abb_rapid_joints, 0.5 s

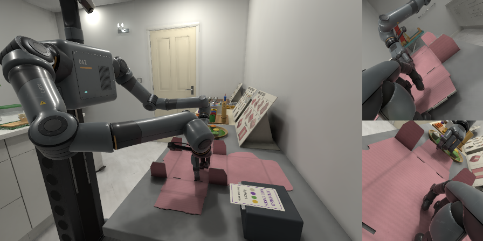R joints 37 31 -42 82 76 -67 -53, 567 -59 2, 0 0 -100, 2 100 0, 24, tips 17 19 108, 26 74 109, 6 44 75, -13 40 66. L joints 20 35 -7 78 93 -90 -83, 529 237 21, 0 -33 -94, 2 94 -33, 24, tips 17 -18 108, 26 -73 109, 6 -44 75, -13 -40 67. Torso joints 738. Base. Camera 637 -622 362, -23 94 -25, 97 23 -2
T_ROB_R: MoveAbsJ [37.4,30.9,-42.3,82.4,76.4,-67.2,-53.5], vmax, fine, tool0;
T_ROB_R: g_MoveTo 23.5;
T_ROB_R: Set_thumb [17.3,18.7,107.6];
T_ROB_R: Set_index [26.4,73.5,108.7];
T_ROB_R: Set_middle [5.6,43.9,75.1];
T_ROB_R: Set_ring [-13.1,40.4,66.4];
T_ROB_L: MoveAbsJ [20.1,35.0,-7.1,78.4,92.8,-89.6,-83.2], vmax, fine, tool0;
T_ROB_L: g_MoveTo 23.5;
T_ROB_L: Set_thumb [17.1,-18.5,107.5];
T_ROB_L: Set_index [26.4,-73.3,108.8];
T_ROB_L: Set_middle [5.6,-43.7,74.8];
T_ROB_L: Set_ring [-13.1,-40.2,67.0];
Set_torso [738.3];
Set_base [0.0,0.0,0.0];

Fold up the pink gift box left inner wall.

T_ROB_R: MoveAbsJ [37.3,30.4,-42.8,81.1,76.2,-66.7,-54.2], vmax, fine, tool0;
T_ROB_R: g_MoveTo 30.7;
T_ROB_R: Set_thumb [16.4,16.1,108.9];
T_ROB_R: Set_index [27.4,81.4,112.7];
T_ROB_R: Set_middle [5.6,43.9,74.8];
T_ROB_R: Set_ring [-13.3,40.3,66.5];
T_ROB_L: MoveAbsJ [20.3,33.6,-3.1,80.8,99.8,-92.2,-79.7], vmax, fine, tool0;
T_ROB_L: g_MoveTo 22.5;
T_ROB_L: Set_thumb [17.3,-19.4,107.2];
T_ROB_L: Set_index [26.7,-73.4,109.2];
T_ROB_L: Set_middle [5.6,-43.8,74.6];
T_ROB_L: Set_ring [-13.2,-40.0,66.6];
